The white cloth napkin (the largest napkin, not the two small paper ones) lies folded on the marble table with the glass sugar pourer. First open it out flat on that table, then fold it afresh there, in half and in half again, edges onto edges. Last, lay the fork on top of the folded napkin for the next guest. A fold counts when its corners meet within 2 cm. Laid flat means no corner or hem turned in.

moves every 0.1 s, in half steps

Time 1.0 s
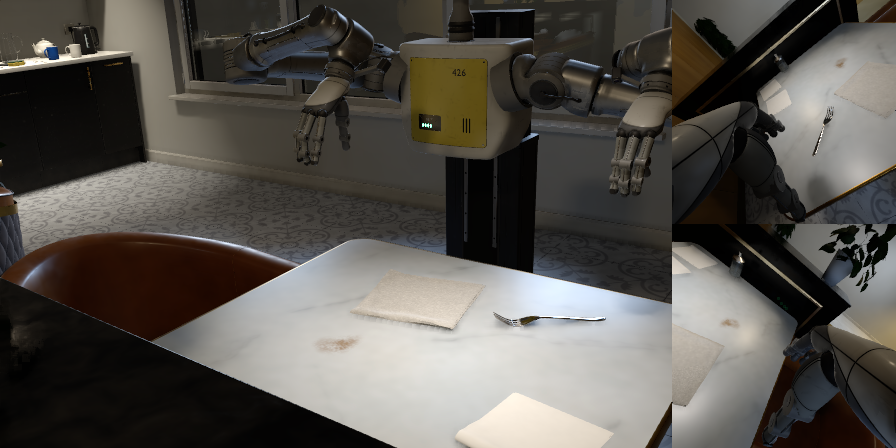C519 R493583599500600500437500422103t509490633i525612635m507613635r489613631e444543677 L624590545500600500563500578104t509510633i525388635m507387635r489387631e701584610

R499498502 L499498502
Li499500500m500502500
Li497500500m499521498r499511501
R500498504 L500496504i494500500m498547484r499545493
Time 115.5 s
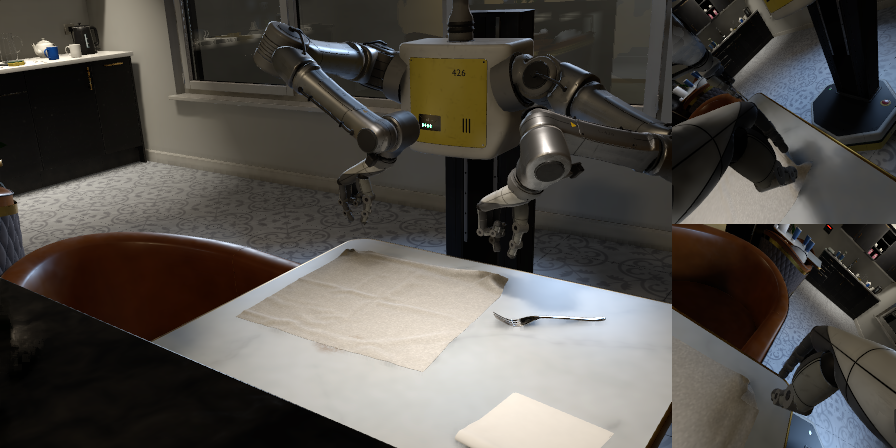C519 R505629624500600500422500562007t516534634i517567635m507547580r489544571e468536652 L575630568501600500554500416011t515468634i516430635m507453580r489456571e664591576

R501522458500464500500t500503500i500496500 L501532509500486500500t501496500i501505500
R502522456497462501500i500496500 L503532510500486500500t501496500i501505500
R501520458497462501500t500503500i500495500e526502482 L501532509500486500500t501496500i501505500
R499520459497462501500t500503500i500496500e523500485 L501532509497488501500t501496500i500505500
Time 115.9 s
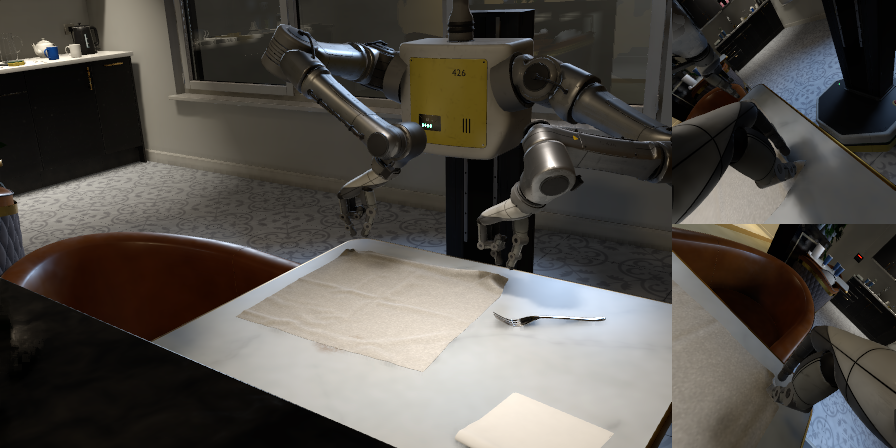C519 R505634615500600501408500539001t516537634i517562636m507547580r489544571e473538648 L575637569501600501563500422003t516463634i517436636m507453580r489456571e667594580

R500522461498462499500t501503500i501495500 L502528507497492501500t501496500i500505500
R501526470498462499500t501503500i501495500 L502524505t500496500i500505500
R501530487498464499500t501503501i501495500 L501520503500498500500t501496500i501505500
R499532504498468499500t500503501 L499518502t501496500i501505499
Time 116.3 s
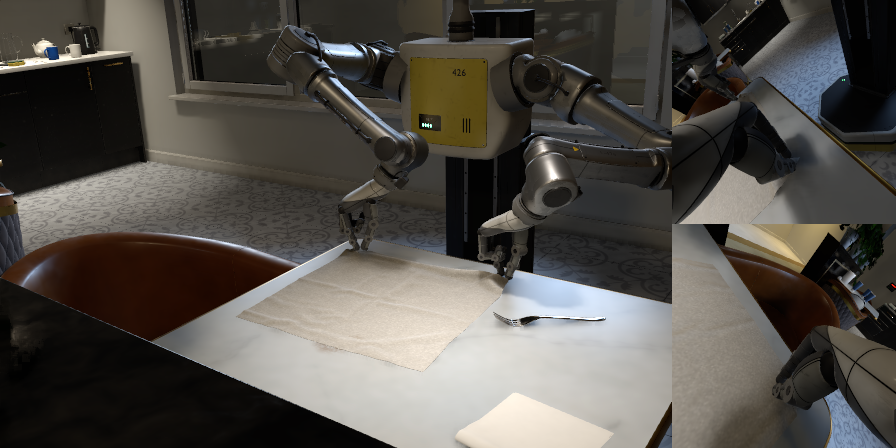C519 R505639608500600501401500514000t517540634i518556636m507547580r489544571e476539646 L575642570500600500566500425000t517459634i518442636m507453580r489456571e669597582

R497528518498472499500t501504500 L499514502t501496500i501506499
R496522528498476499500t500503499 L500510504t501496500
R496512537498484499500t501507497i501492497r500500499 L506504507t501495500
R495504541499490502500t501508497i501491497m500500496r500500497 L512500507t501494500i500505499
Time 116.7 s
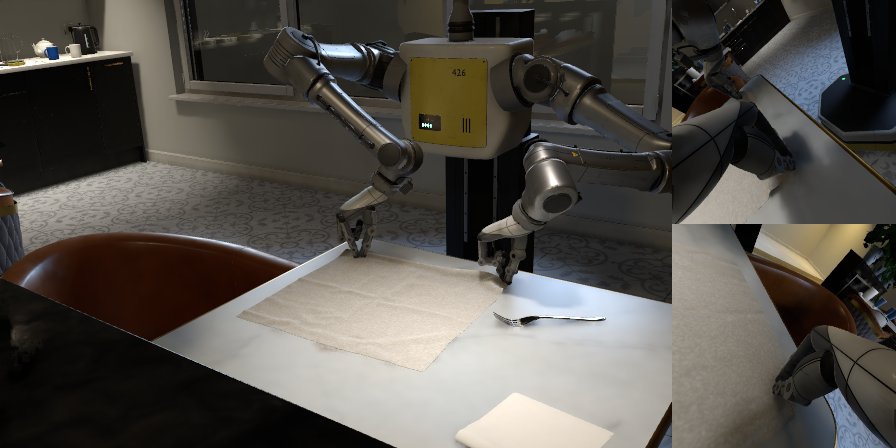C519 R504644613501600500400501497000t517543634i518555636m507547580r489544571e474539647 L575645570500600500566500425000t517457635i518444636m507453580r489456571e669598582

R494500543499494502500t500504499i500495499r500500497 L514500508i500502499
R496498544500496500500t500508498i501492497r500500497 L516500508t501489496i502511496m500500499r500500499
R496498544500496500500t502516494i503484493m500500497r500500497 L516502508t502481492i504521492m500500496r500500497
R494498545500496500500t503526490i505477489m500500497r500500497 L516500508t503476488i505526488
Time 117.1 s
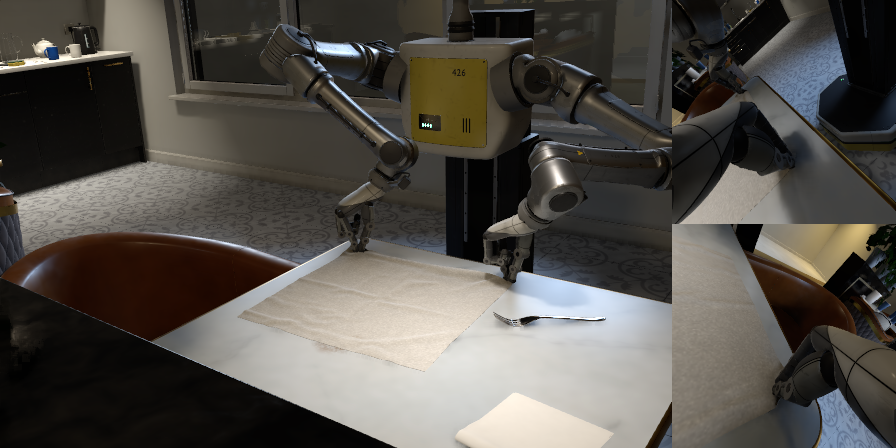C519 R503644622500600499400500492000t517541635i519552634m507547575r489544567e471538649 L578645571500600500566500425000t518454635i518443636m507453578r489456570e672596584

R494498545502496501500t503526490m500500497r500501497 L516500508t503476489i505526488m500500497r500500497
R496494544502494501500t503526490m500500497r500501497 L514500509t503476489m500500497r500500497
R497480535500490500500t503526490m500500497r500501497 L509500505t503476490m500500497r500500497
R497466529500486500500t503525490m500500497r500501497 Lt503476490m500500497r500500497
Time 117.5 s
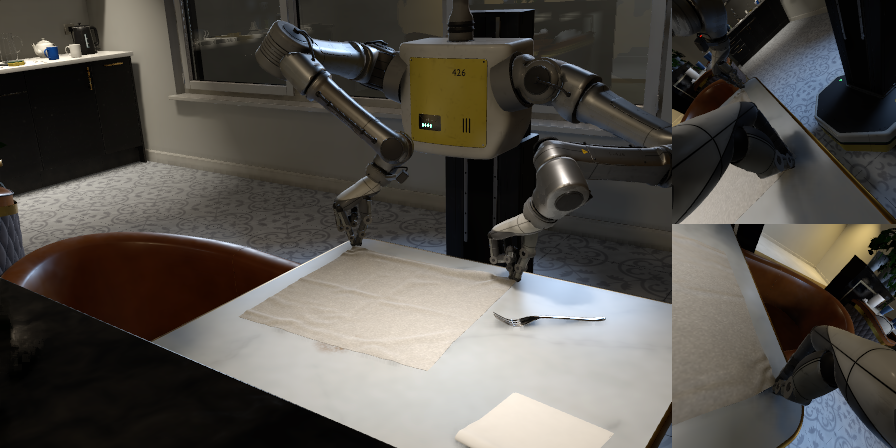C519 R502643630500600499401500488000t517543635i518553635m507547571r489545563e469535652 L581645572500600500566500425000t518454635i518445636m507453574r489456566e674595585

R497464518502486501500t503525490m500501497r500501498 Lt503476490m500500497r500499497
R498472510502490501500t503525490i505477489r500501499 Lt503476490m500500497r500499497
R500486506t502513496i502490497m500501499 Lt503476490m500500497r500499497
Rt501512496i501492497m500500501r500500501 Lt503476490m500500497
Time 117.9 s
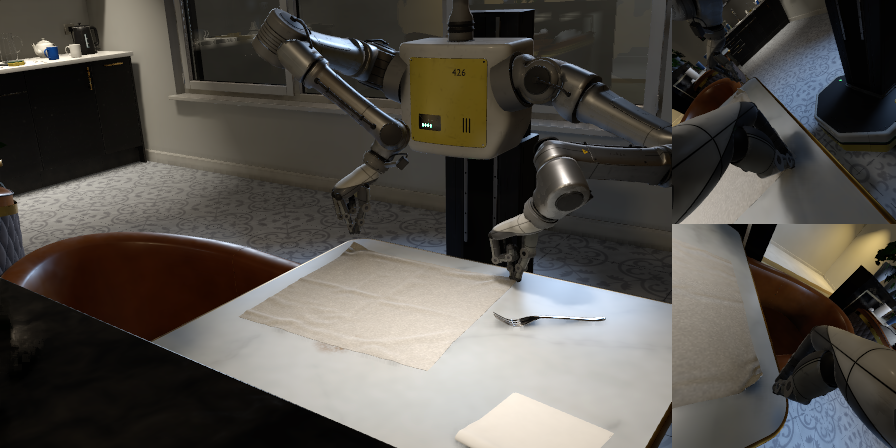C519 R502637633500600500402500480000t517543635i518554635m507548568r489546561e468530654 L581645572500600500566500425000t518454635i518445636m507453570r489455562e674595585

Rt501507498i501496499m500499504r500499503 Lt503476490m500499498r500499498
Rt501502499i500501500m500499507r500498506 Lt503476490m500499498r500499499
Ri500502500m500499507r500498506 Lt503476490r499498499
Ri500501500m500500506r500499505 Lt503476490
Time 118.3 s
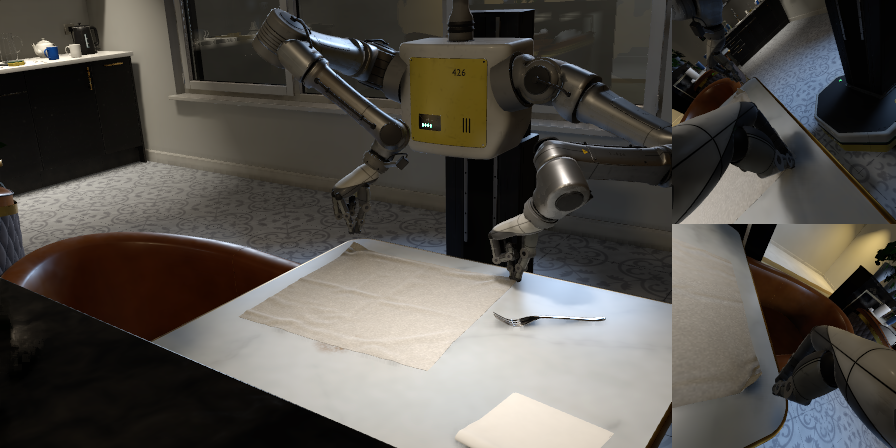C519 R502637633500600500402500480000t517541635i518554635m507547575r489544566e468530654 L581645572500600500566500425000t518454635i518445636m507452568r489454560e674595585

Rr500500504 Lt503476490
Rt501504499i500501500m500500502 Lt503476490
Rr500500501 Lt503476490
Ri500501500 Lt503476490
Lt503476490
Lt503476490
Lt503476490
Lt503476490
Lt503476490
Lt503476490
Rt501504499 Lt503476490
Ri500502500 Lt503476490
Lt503476490
Lt503476490
Rt501503499 Lt503476490
Lt503476490
Lt503476490
Rt501504499 Lt503476490
Lt503476490
Lt503476490
R500498500 Lt503476490
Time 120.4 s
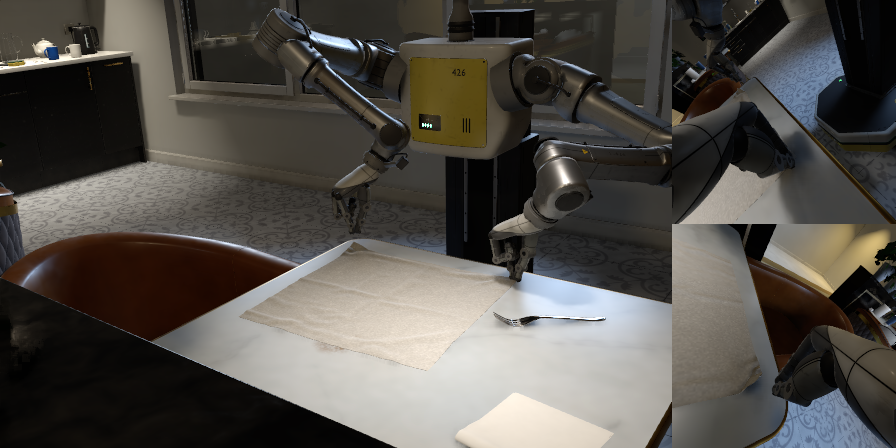C519 R502637633500600500402500480000t517541635i519554635m507547579r489544570e468530654 L581645572500600500566500425000t518454635i518445636m507452567r488453560e674595585

R501496492498494499500 Lt503476490
R502492484498486499500 Lt503476490
R501486468500476500500 Lt503476490
R502486456500470500500 Lt503476490
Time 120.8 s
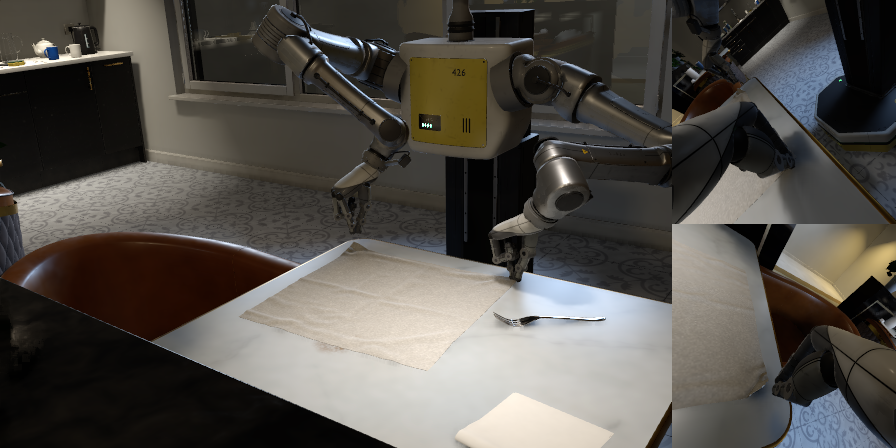C519 R502636627500600500405500469000t517541635i519554635m507547579r489544570e468528655 L581645572500600500566500425000t518454635i518445636m507452567r488453560e674595585

R503498452500466500500 Lt503476490
R504512456500464500500 Lt503476490
R504524463498462499500 Lt503476490
R503530469498464499500 Lt503476490
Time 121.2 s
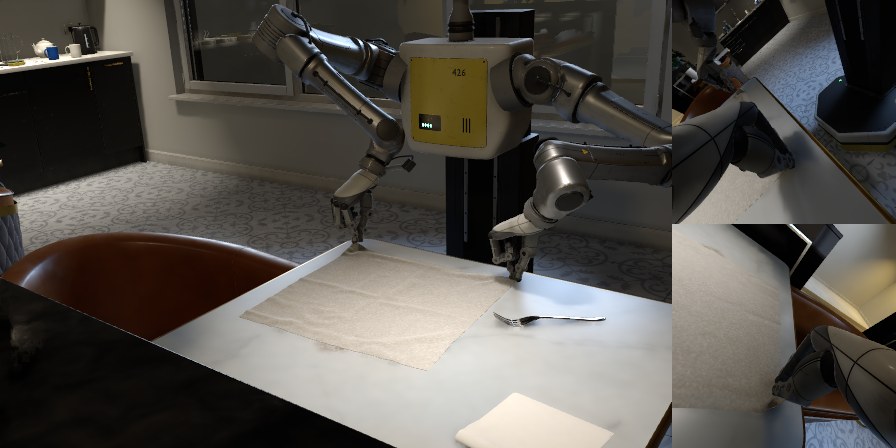C519 R503639618500600500416500445000t517541635i519554635m507547579r489544570e468528655 L581645572500600500566500425000t518454635i518445636m507452567r488453560e674595585

R502530490498468499500 Lt503476490
R500528511498472499500 Lt503476490
R498520527498478499500t501503498 Lt503476490
R495510535498486499500e491500507 Lt503476490
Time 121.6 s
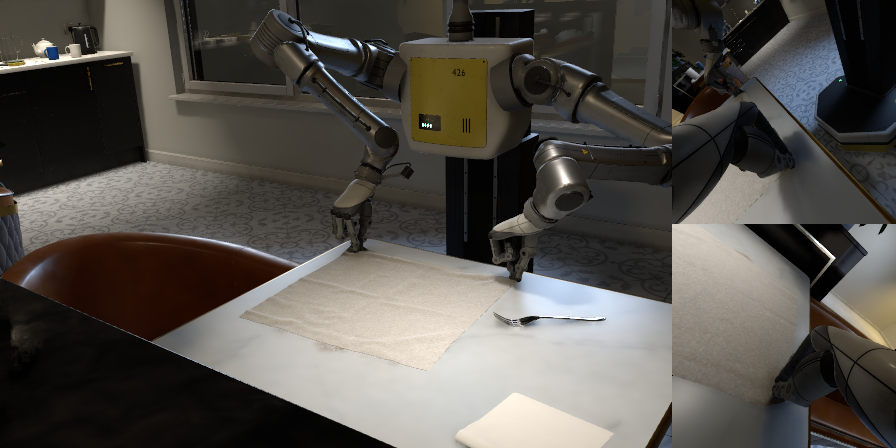C519 R503644620500600500428500431000t517541634i519554635m507547579r489544570e466531655 L581645572500600500566500425000t518454635i518445636m507452567r488453560e674595585

R496504537500492500500t501504499 Lt503476490
R497502535500494500500t502510497i501493497m500500499r500500499 Lt503476490
R497500529500496500500t504519494i503484493m500500497r500500497 Lt503476490
R498500521500496500500t505526490i504478489m500500496 Lt503476490
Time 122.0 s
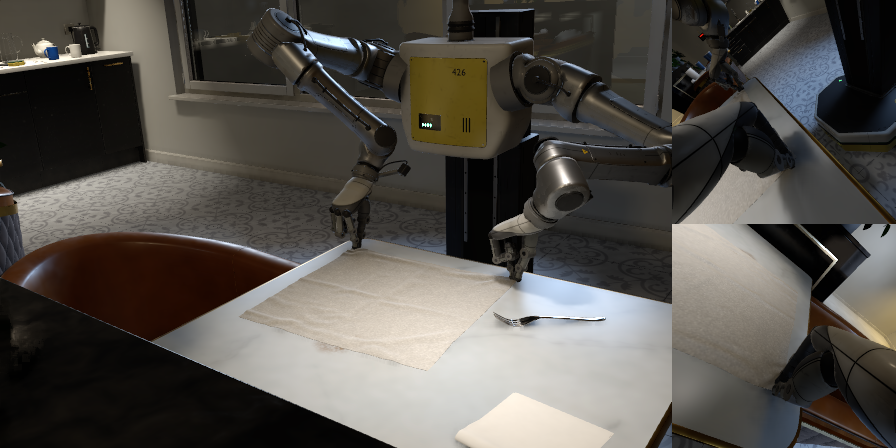C519 R503644626500600500431500428000t517540635i519551634m507547577r489544568e465530657 L581645572500600500566500425000t518454635i518445636m507452567r488453560e674595585

R498502512r500500497 Lt503476490
R497504507m500500497r500500497 Lt503476490
R500504506t505525490m500500497r500501497 Lt503476490
R500504506m500500497r500501497 Lt503476490
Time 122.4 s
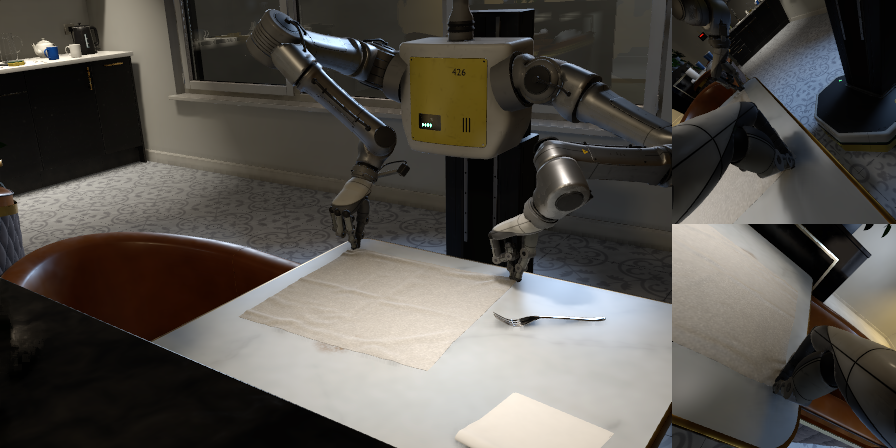C519 R502645627500600500431500428000t517543634i518553635m507547572r489545564e464530657 L581645572500600500566500425000t518454635i518445636m507452567r488453560e674595585

R499504508i505477488m500500497r500501497 Lt503476490
R498504510t503525490i505476488m500500497r500501497 Lt503476490
R498504510t503525490m500501497 Lt503476490
R498504510t503525490r500501498 Lt503476490
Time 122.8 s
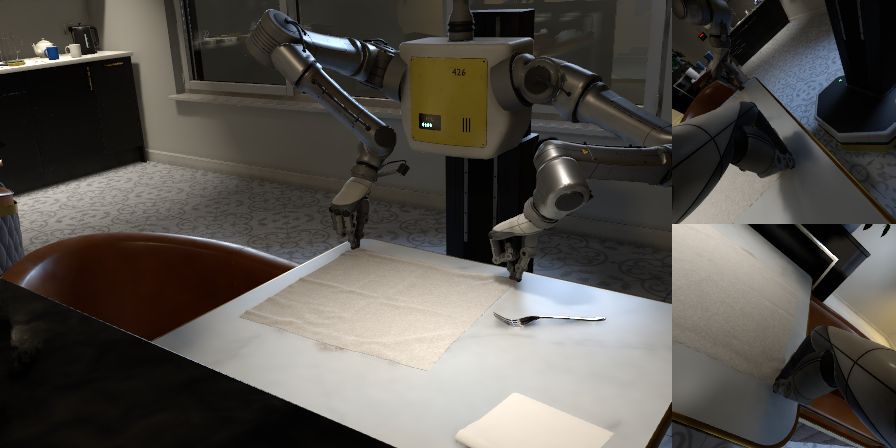C519 R502645628500600500431500428000t518544634i518554635m507548569r489546561e464530657 L581645572500600500566500425000t518454635i518445636m507452567r488453560e674595585

Rt503524490m500501499 Lt503476490
Rt503524490m500501499 Lt503476490
Rt503524490 Lt503476490
Rt503524490 Lt503476490
Rt503524490 Lt503476490
Rt503524490 Lt503476490
R500502504t503523490 L501498503t503476490i505524489
R500490504t501514495i503486494m500499503r500499503 L501486503t501487494i503514494m500501503r501501503
R500480504t498494499i499507500m500498508r500499506 L497474501500498500500t498506498i499492500m500502508r501501505
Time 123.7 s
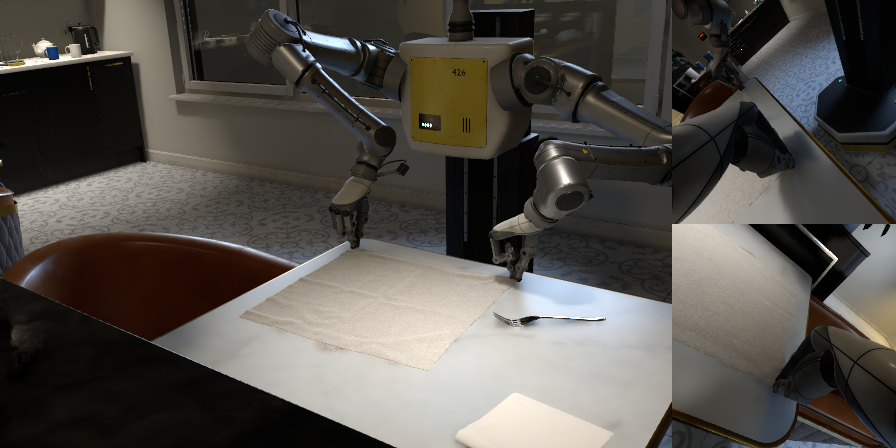C519 R502644629500600500431500428000t517544634i519554635m507549568r489546561e464530658 L581644572500600500566500425000t518455635i518445636m507452568r489453561e675595585

R499478497500498500500t497481500i497525501m500499507r500496508 L485460499500490500500t497520500i498477501m500500509r501503508
R497482492500494500500t497480500i496523500m500499508r500498508 L474454494500482500500t496521500i497479500m500499508r500501506
R493480485500490500500i498515500m500500502 L461446489500472500500m500500505r500501505
R493476478500488500500m500500502 L450442485500466500500m500501503r500501504
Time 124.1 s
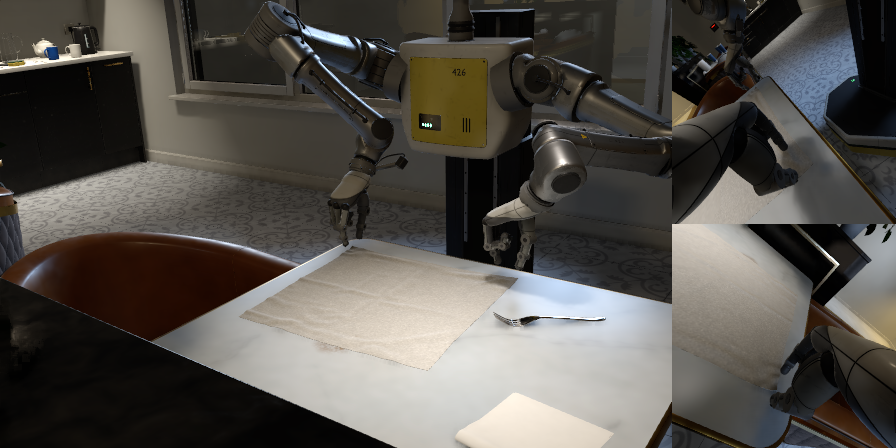C519 R501640627500600500434500425020t514525634i516577636m507547578r489543570e463526660 L576635571501600500574500433021t514475634i517424636m507452579r489455569e673592583

R493474474500486500500m499500502 L437448486499464502500t500501500
R492474476498486499500 L428462487499464502500
R492478482498488499500m500500502 L418480490499464502500
R496486488500492500500 L411490492497464501500
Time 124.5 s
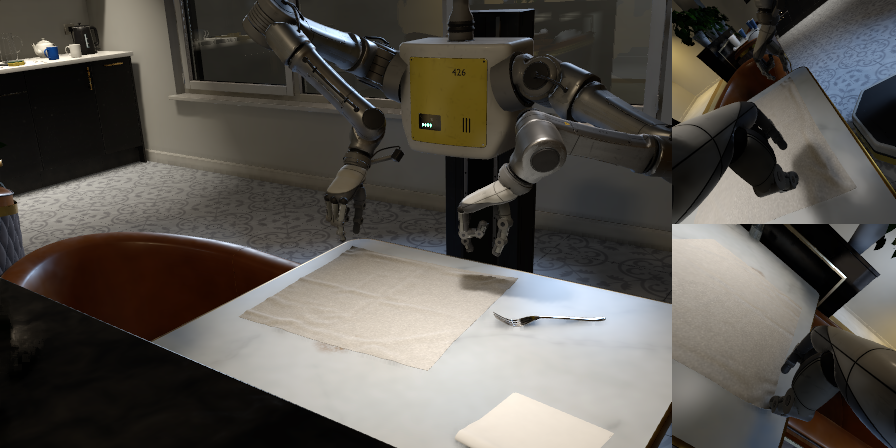C519 R500635622500600500441500419023t514523634i516578636m507547579r489543571e462520664 L562627567501600501589500455022t514476634i517423636m507453580r490457572e665593577

R498494495 L407496492497464501500
R500496500 L407498492499464502500
L407500492499462502500
L407500492497462501500
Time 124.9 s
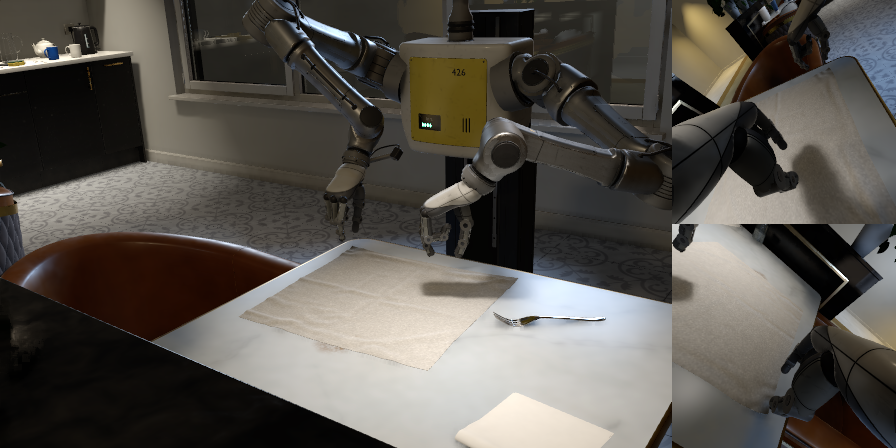C519 R500635621500600500442500418023t514523634i516578636m507547580r489543571e463519664 L543627565501600501598499479022t514476634i517423636m507453580r490457572e649599572

L405500491497464501500
L407500492497464501500
L407500492497464501500
L407500492497462501500
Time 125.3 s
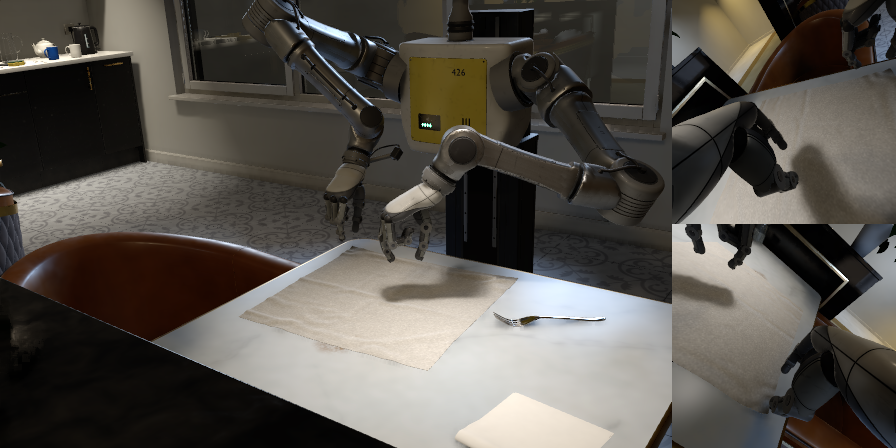C519 R500635621500600500442500418023t514523634i516578636m507547580r489543571e463519664 L523627563501600501600499506022t514476634i517423636m507453580r490457572e631605570

L405500491497464501500
L405500491497464501500
L405500491496464500500
L407500492496462500500
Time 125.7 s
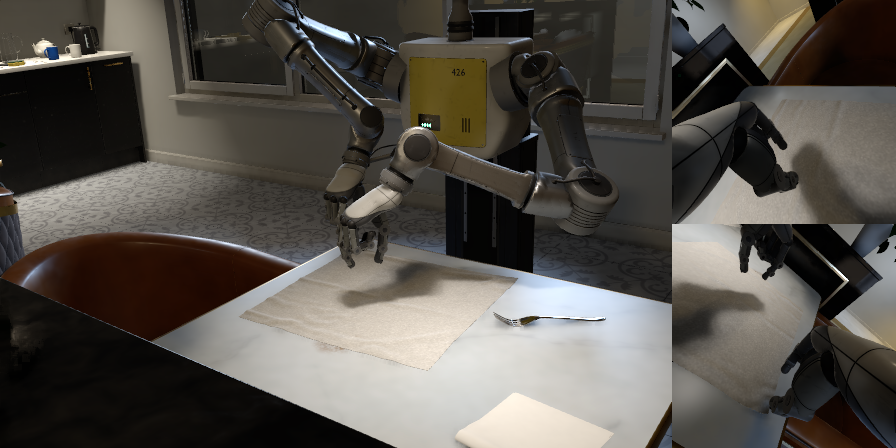C519 R500635621500600500442500418023t514523634i516578636m507547580r489543571e463519664 L504627560501600501595499531022t514476634i517423636m507453580r490457572e610608571

L407498492497462501500
L407500492497464501500
L407500492497464501500
L407502492497462501500
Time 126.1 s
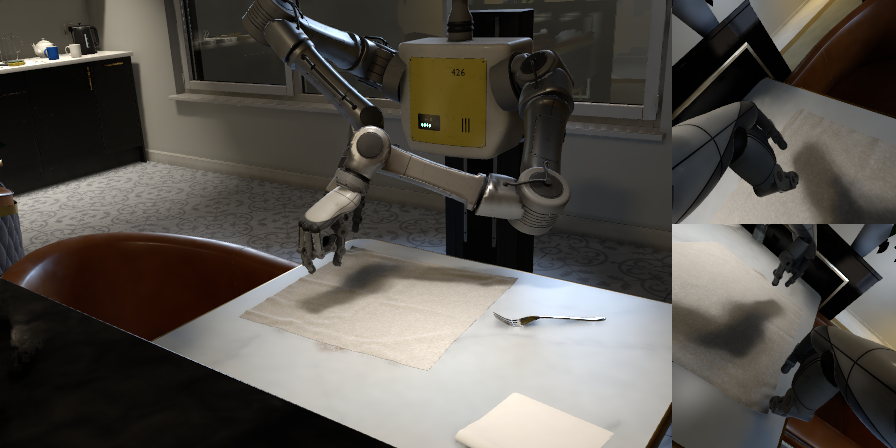C519 R500635621500600500442500418023t514523634i516578636m507547580r489543571e463519664 L484627558500600501583499555022t514476634i517423636m507453580r490457572e589607575

L409506493496462500500
L413510492496466499500
L423516494498472499500
L436524495497478501500
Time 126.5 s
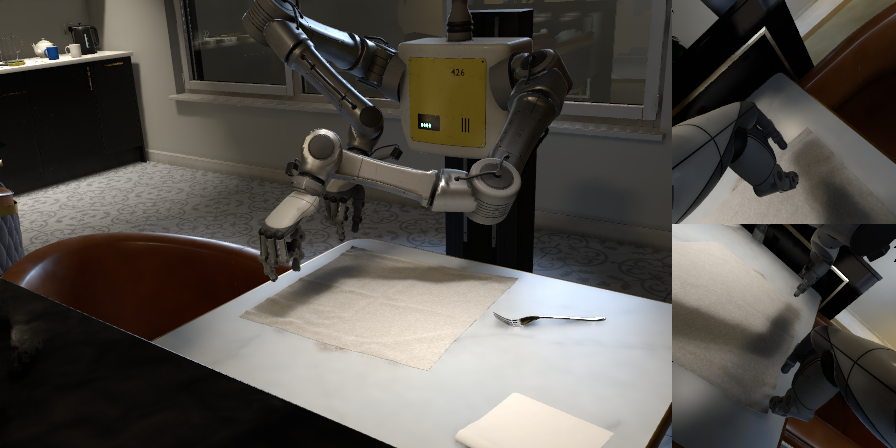C519 R500635621500600500442500418023t514523634i516578636m507547580r489543571e463519664 L466629556501600502568498573022t514476634i517423636m507453580r490457572e569603582

L446532496496484500500
L452534497497486501500
L458530497497488501500
L468526499497490501500
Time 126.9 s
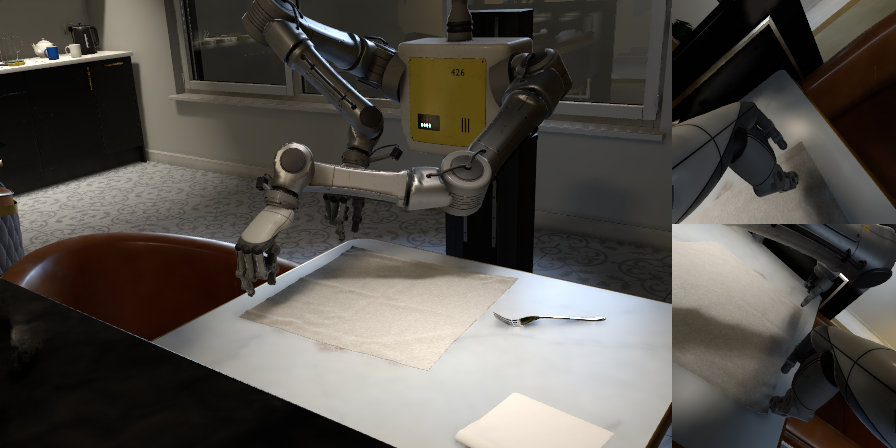C519 R500635621500600500442500418023t514523634i516578636m507547580r489543571e463519664 L455635555501600501559499580022t514476634i517423636m507453580r490457572e557600589

L483514500
hold
hold
hold
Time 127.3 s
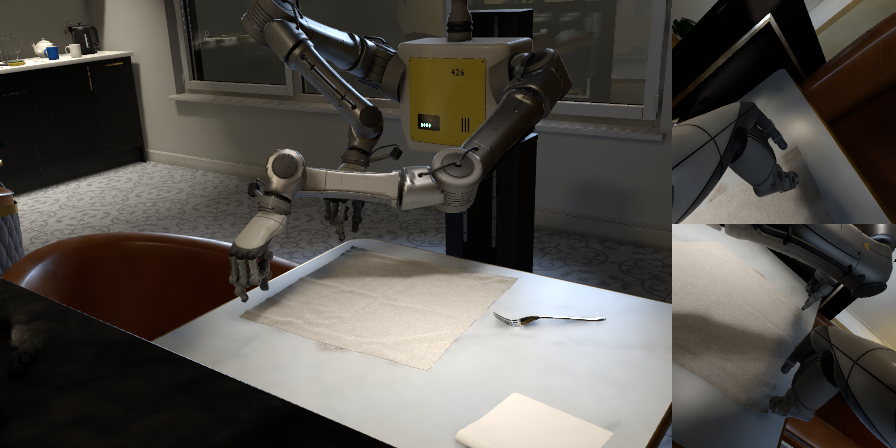C519 R500635621500600500442500418023t514523634i516578636m507547580r489543571e463519664 L453637554500600500557500582022t514476634i517423636m507453580r490457572e555600591

hold
hold
hold
R503500499 L504500501
hold
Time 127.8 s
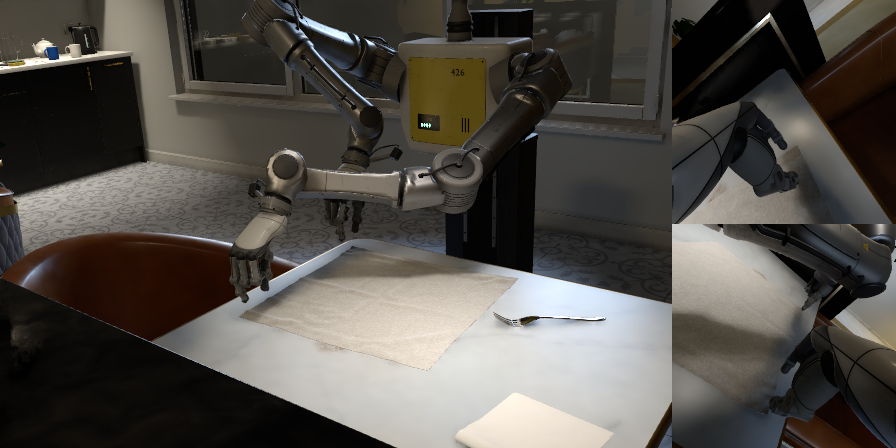C519 R500635621500600500442500418023t514523634i516578636m507547580r489543571e463519664 L453638554500600500558500582022t514476634i517423636m507453580r490457572e555600591

hold
hold
R501498503t500502500i500497500 Lt500498500i499502500
Rt500503499i500496499 Lt500496499i500504499r500500499
Rt501511498i501489498m500500498r500500498 Lt501489498i501511498m500500498r500500497
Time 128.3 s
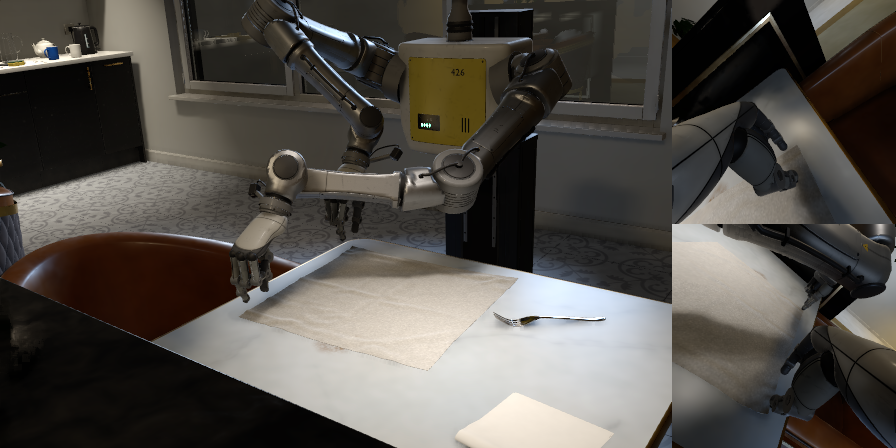C519 R500635621500600500442500418018t515526634i516575635m507547580r489543571e463519664 L453638554500600500558500582017t515473634i516425635m507453580r490457571e555600591

Rt500499500i500499500m500501500r500500501 Lt500499500i500502500m500499500r499500500
Rt500505499i501494499m500500499r500500499 Lt500494499i501506499m500500499r500500499
R502502501t499496501i499504501m500500501r500500501 L502500501t499505501i499495501m500500501r500500501
R502506501 L502502501m500500501r500500501
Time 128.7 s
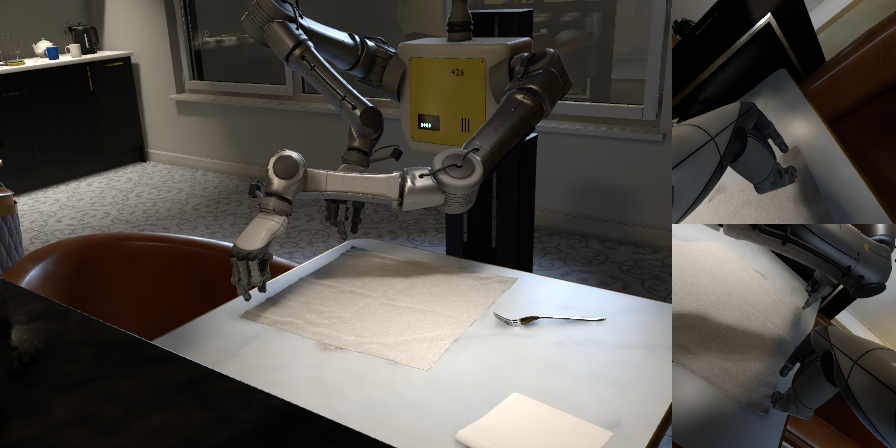C519 R500635621500600500442500418015t515528634i517572635m507547579r489543571e463519664 L453638554500600500558500582014t515471633i517428635m507453579r489457570e555600591

R502512501i499505501 L501508503
R503518503i500502500 L501512503
R503520503498498499500 L500514500
R502520501 L500514500
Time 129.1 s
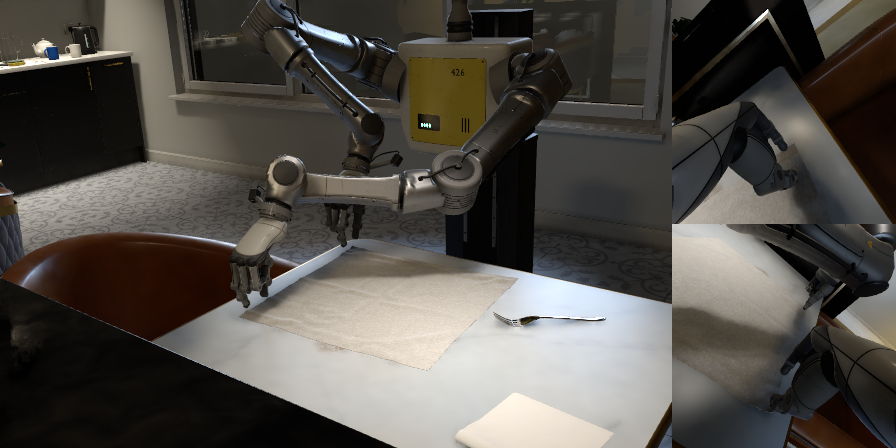C519 R500639621500600500443500418019t515526634i516575635m507547580r489543571e462523662 L453641554500600500558500582019t515474634i516425635m507453580r489457571e555601592

R502520501 L500514500
R503522503e505520487 L502514501499498502500
R503520503e507518488 L502514501
R502518501e504520491 L502514501
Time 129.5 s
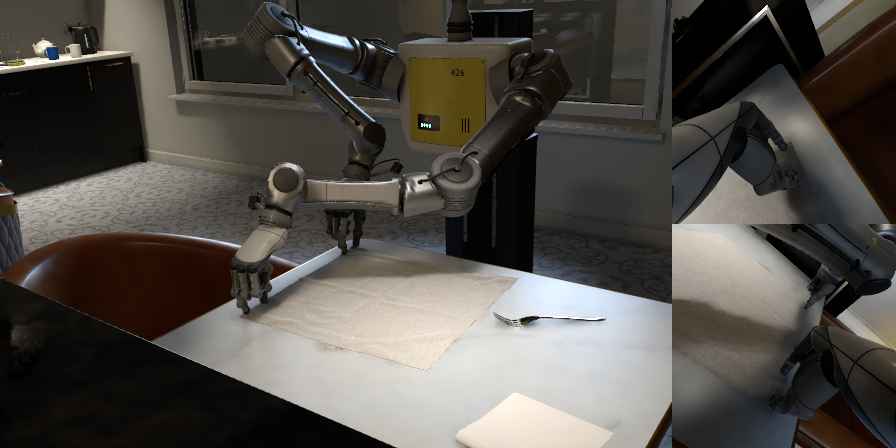C519 R500644621500600499443500418019t515526634i516575635m507547580r489543571e463526660 L452644554500600500557500582019t515474634i516425635m507453580r489457571e555602593

R502514501e498518495 L502510501
R502510501 L502506501
hold
hold
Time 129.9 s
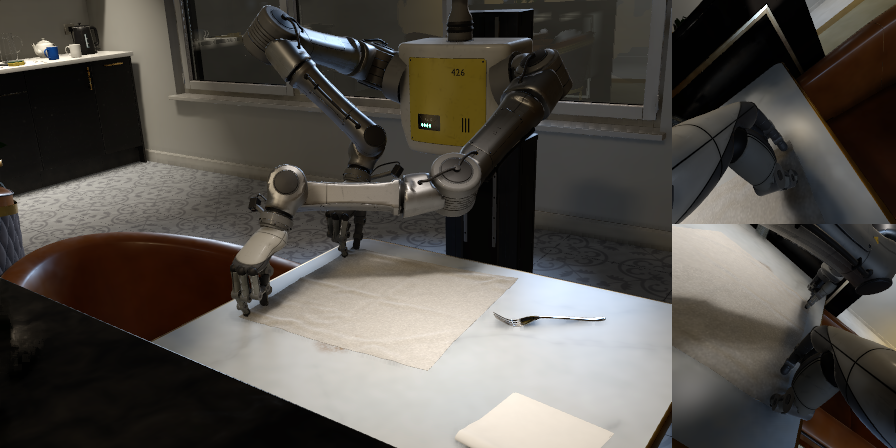C519 R500645621500600499443500418019t515526634i516575635m507547580r489543571e463528659 L452645554500600499557501582018t515474634i516425635m507453580r489457571e554603593

Rt501503500i500497500 Lt500497500i500504500
Rt501505500i500495500 Lt501495500i500505500
Li500505500
Rt500504500i500494500 Lt500496500i500505500
Rt500501500i500497500 L503506503i501506499
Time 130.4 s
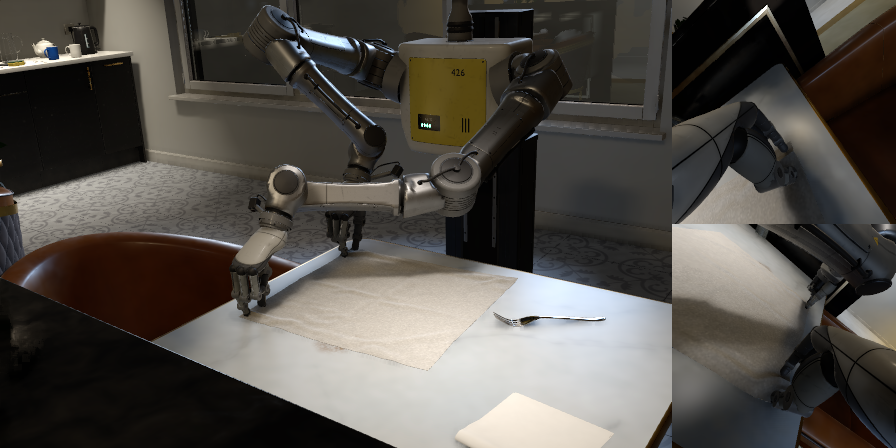C519 R500645621500600499443499418013t515531634i516573636m507547580r489543571e463528659 L452645554499600499557501582012t515469634i516427636m507453580r489457571e554603593

Rt500507498i501490497m500500499r500500499 Lt501489497i502515496m500500498r500500498
Rt501516495i503481494m500500497r500500497 Lt502480494i504523493m500500496r500500497
Rt502521493i504476492m500500496 Lt502479493i503519493r500500497
Rt501515495i503485495r500500497 Lt501487496m500500497r500500497
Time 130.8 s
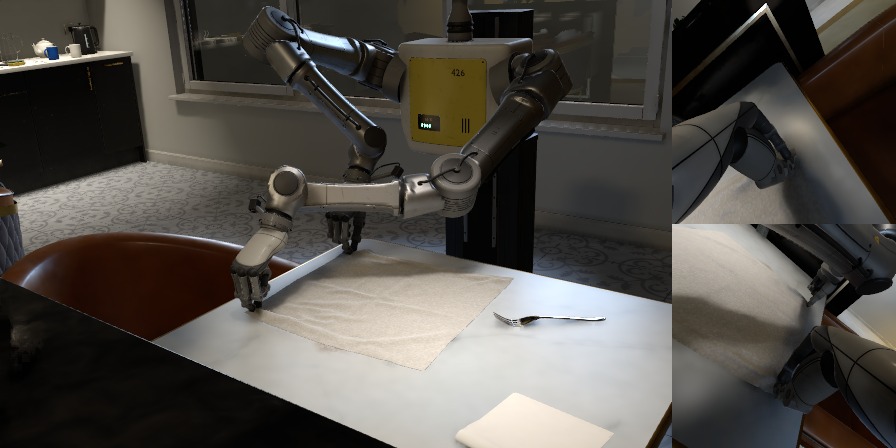C519 R500646621500600499443500418000t518544630i518556631m507547577r489543569e463529659 L452645554500600500557500582000t517458631i518443632m507453576r489457569e554603594

Rt500509497m500500497r500500497 Lt500492498i501506498m500500497r500500497
Rt500508498i501493498m500500497r500500497 Lt499496499i500502500m500500497r500500497
Rt499504499i500496499m500500497r500501497 Lt499499500i500500501m500500497r500499497
Rt499501500i500499500m500500497r500501497 Lt499501501i500499501m500500497r500499497
